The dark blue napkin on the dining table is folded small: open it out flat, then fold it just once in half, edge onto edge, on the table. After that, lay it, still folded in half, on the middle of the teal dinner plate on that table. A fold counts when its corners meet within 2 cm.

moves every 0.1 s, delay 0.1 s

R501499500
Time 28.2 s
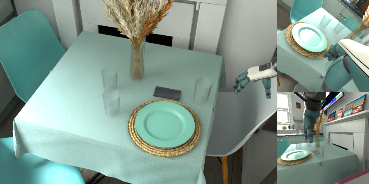C545 R605711459500600500404500526096t515488623i521606624m504606625r487607622e661593517

Rm500498500
Ri498500500m500481499r500489501
Ri496500500m500456485r500458494
Ri495500500m502444462r502436467
Rm502458456r503448447
Ri498500500m502482468r502477457
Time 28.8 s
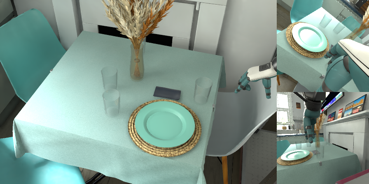C545 R605711459500600500404500526073t515488623i516605624m505548592r489543592e661593517

Rr501496478
Rm500499494r500499493
Rt500501500i501500500m500500496r500500495
Rt503514502i506499501
Rt504524503m500500498r500501498
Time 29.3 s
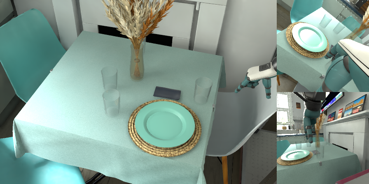C545 R605711459500600500404500526068t516491624i517605624m506544575r490540567e661593517

Rt505539502i504498501
Rt503532501i501499500
Rt502527499
Ri500499500
Ri500496501
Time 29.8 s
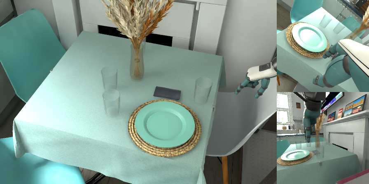C545 R605711459500600500404500526023t521535626i521603625m506544574r490540566e661593517

Ri500495501
hold
Ri500497500
Ri500496500
Ri500496500
Ri500495500
Ri500495500
hold
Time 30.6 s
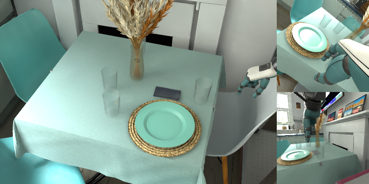C545 R605711459500600500404500526015t521538625i521593626m506544574r490540566e661593517

R502497499
hold
hold
hold
R493500508500498500500
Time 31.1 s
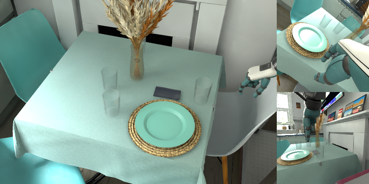C545 R606711459500600500404500526014t521538625i521590626m506544574r490540566e662593517

R483501516500495500500
R473501524500492500500
R466501530500491500500
R463501534500490501500
R460502536500489501500
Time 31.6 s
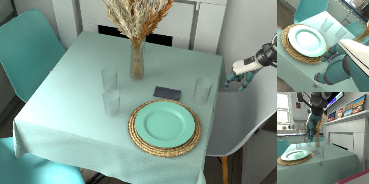C545 R590712473500600500401500512014t521538625i521590626m506544574r490540566e660592524

R461502536500489500500
R460502536500489500500
R461502535499489501500
R460502536499489501500
R460502536500488500500
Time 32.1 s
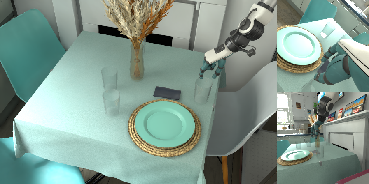C545 R568714492500600500400500491014t521538625i521590626m506544574r490540566e653595533

R460504533500489500500
R461508530500490501500
R461514527500490501500
R462521520500491501500
R462527518500493501500
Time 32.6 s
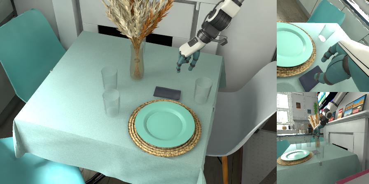C545 R546721508500600500404500471014t521538625i521590626m506544574r490540566e635605548

R463532513500493501500
R464535511499494501500e460541527
R469536508499496501500e465539516
R477534505500497501500e473530500
R484528501e479521488
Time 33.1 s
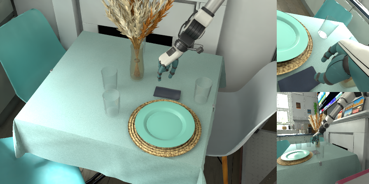C545 R529741513500600499407499462014t521538625i521590626m506544574r490540566e616624558

R490520501e486512483
R495509499e493505486
Re497502493
R501498500
R501498500
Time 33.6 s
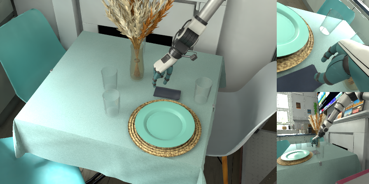C545 R526747514499600500408499462014t521538625i521590626m506544574r490540566e613627553

hold
hold
hold
R504509498500500499500e498498469
R506516497e496497446
R506516496500500501500e496502451
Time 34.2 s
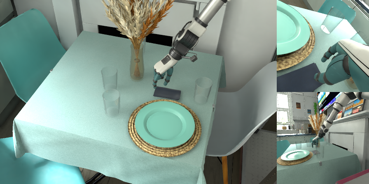C545 R527750513500600499408500462014t521538625i521590626m506544574r490540566e612627541

R506516499e496506465
R504513499
R503510499501501500500
R502507500
R502505499
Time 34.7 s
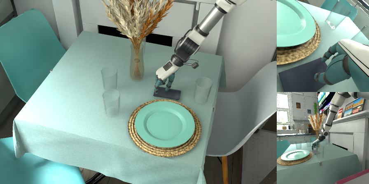C545 R529758513499600500407499463014t521538625i521590626m506544574r490540566e610629529

R501503500
hold
hold
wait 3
Ri500485500
Ri500484500
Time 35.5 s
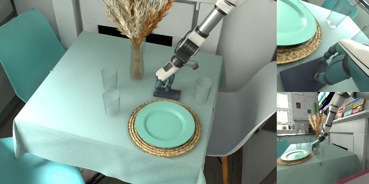C545 R529758513499600500407499463012t521538625i521587626m506544574r490540566e610630529

hold
hold
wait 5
Ri500491501
Ri500484497
Ri500483496
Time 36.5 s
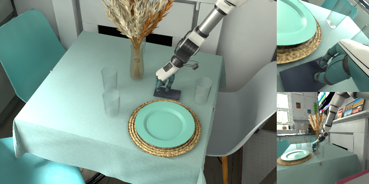C545 R528758513499600500407499463004t521538625i521571627m506544574r490540566e610630529

Ri500483495
Ri499487496
Ri499488496
Ri499490496
hold
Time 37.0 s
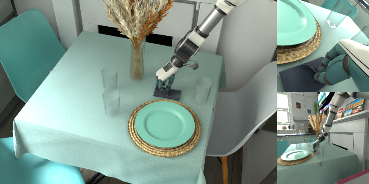C545 R528758512499600500407499463000t521537625i521550621m506544574r490540566e610630529

hold
R504490503
R506478507
R507468509
R508465509
R509463511e519479542
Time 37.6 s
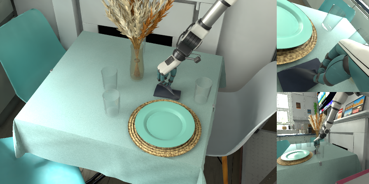C545 R531747516499600500407499463000t520534626i520548620m506544574r490540566e616622538

R509464513e521479526
R511463516e524476499
R515462519
R518460524
R521460528
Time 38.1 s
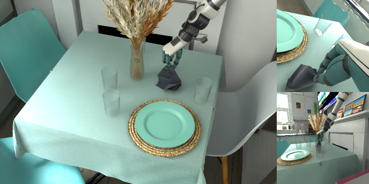C545 R537727526499600500407499463000t520534626i520547620m506544574r490540566e630608541

R525464529
R529468529
R534475529
R539481528500501499500
R543485528
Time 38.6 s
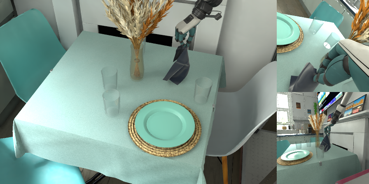C545 R554711542499600500407499463000t520534626i520547620m506544574r490540566e649596543

R544488528500501499500
R545489528
R545490527500501499500
R544490527
R541490525501501499500
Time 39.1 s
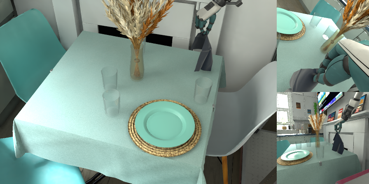C545 R578706558499600499406499465000t520534626i520547620m506544574r490540566e668589545

R533492520
R523494513
R513497507
hold
hold
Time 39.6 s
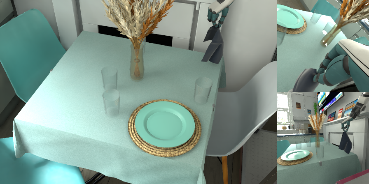C545 R588704564500600500406500466000t520534626i520547620m506544574r490540566e675587545

R500498499
R500498499500501500500
hold
hold
hold
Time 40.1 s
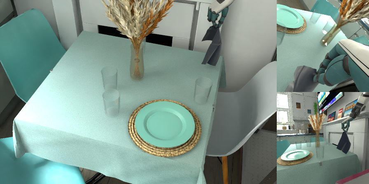C545 R588704565500600500406500467000t520534626i520547620m506544574r490540566e676587545

hold
hold
hold
hold
hold
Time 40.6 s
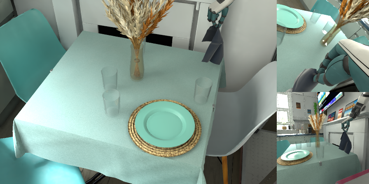C545 R588704565500600500406500467000t520534626i520547620m506544574r490540566e675587545

hold
hold
hold
hold
hold
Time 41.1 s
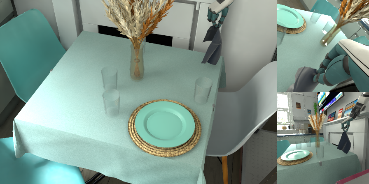C545 R588704565500600500406500467000t520534626i520547620m506544574r490540566e675587545

hold
hold
hold
hold
hold
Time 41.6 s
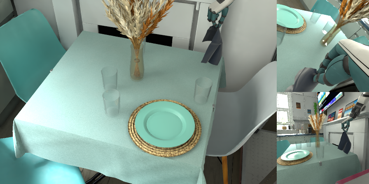C545 R588704565500600500406500467000t520534626i520547620m506544574r490540566e675587545

hold
hold
hold
hold
hold
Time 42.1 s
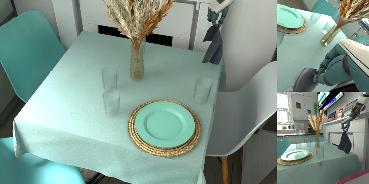C545 R588704565500600500406500467000t520534626i520547620m506544574r490540566e675587545

hold
hold
hold
hold
hold
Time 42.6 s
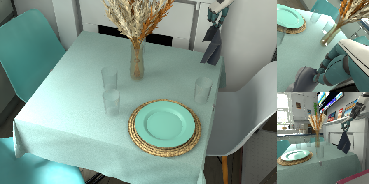C545 R588704565500600500406500467000t520534626i520547620m506544574r490540566e675587545

hold
hold
hold
hold
hold
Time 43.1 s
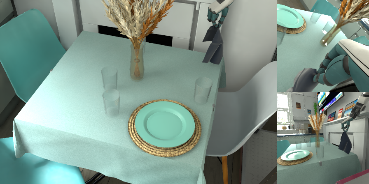C545 R588704565500600500406500467000t520534626i520547620m506544574r490540566e675587545

hold
hold
hold
hold
hold
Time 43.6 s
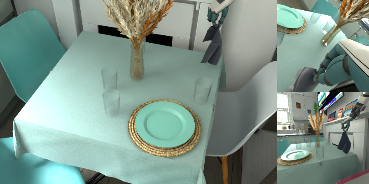C545 R588704565500600500406500467000t520534626i520547620m506544574r490540566e675587545

hold
hold
hold
R496508500500501499500
R489518502501502498500
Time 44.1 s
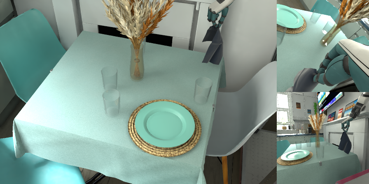C545 R588705565501600500406501467000t520534626i520547620m506544574r490540566e674588545

R482523503501503498500
R477522504501504498500
R470518506501505497500
R467513506501505497500
R465511506501505498500
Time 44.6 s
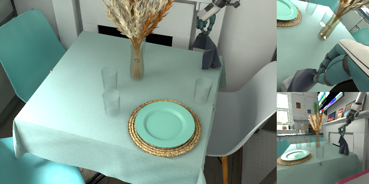C545 R573716568507600501404507475000t520534626i520547620m506544574r490540566e655594549

R466511505501506498500e469515504
R466514505501507498500
R467516504501507499500
R467517502501507500500
R468518503501507500500
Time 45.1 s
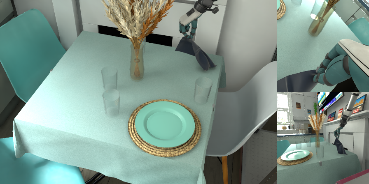C545 R555725571510599501401510487000t520534626i520547620m506544574r490540566e638603549

R470518502500506500500
R472517500500505500500
R474516497501504501500
R476515493501502501500
R478514486
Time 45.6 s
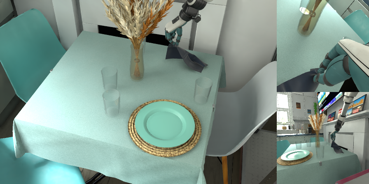C545 R540735570511599500401511495000t520534626i520547620m506544574r490540566e624614546

R481512480
R484511475
R485510473500499500500e489511490
R486509472500496500500e489511492
R487510472500494501500
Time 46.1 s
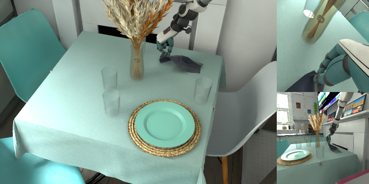C545 R530742558511599501401511492000t520534626i520547620m506544574r490540566e616621540

R488513473500491501500
R490515479500487500500
R492518481500484500500
R495518485500485501500
R497516490499487502500
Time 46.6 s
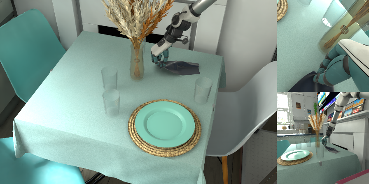C545 R525752546510599504406511469000t520534626i520547620m506544574r490540566e610629542

R499513495499490502500
R500513497499492502500
R500512497499493502500
R501507499499496502500
hold
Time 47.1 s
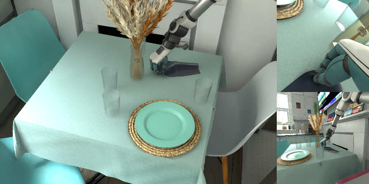C545 R524759544506600503411507455000t521534626i520547620m506544574r490540566e608634551

Rt500505499
hold
R501500500500500500500
R501496501500501499500
R503487503500504499500
R505477505501507499500
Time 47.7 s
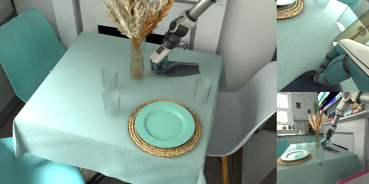C545 R525757545507600503410507457000t520534626i520547620m506544574r490540566e609633550

R506472507501509498500
R507471510501509498500e512482484
R508474515501510499500e513483490
R509476519501511499500e512484493
R511478522500511499500e512486495
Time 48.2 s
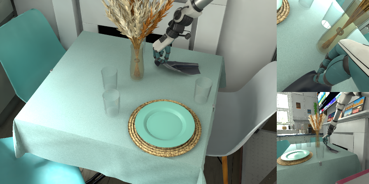C545 R529742553510599502403510477000t520534626i520547620m506544574r490540566e616622543

R511479524500510500500e511487497
R511480524500510500500e511488497
R511482523501510500500e510490497
R509485518501508500500e508492497
R506489513500506500500
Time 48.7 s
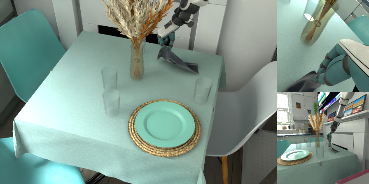C545 R534734565510599501401510493000t520534626i520547620m506544574r490540566e622616542

R503493505
hold
R501499499
hold
hold
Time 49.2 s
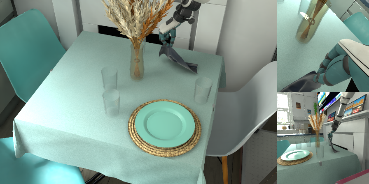C545 R534732566510599500401510495000t520534626i520547620m506544574r490540566e622615542

hold
hold
R501502508500502500500
R501506514500503500500
R501509510
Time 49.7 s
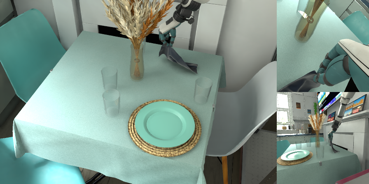C545 R535734570510599500401510497000t520534626i520547620m506544574r490540566e621616543

R501510500501501500500
R501511489
R501512481
R500511478
R499510476500499500500
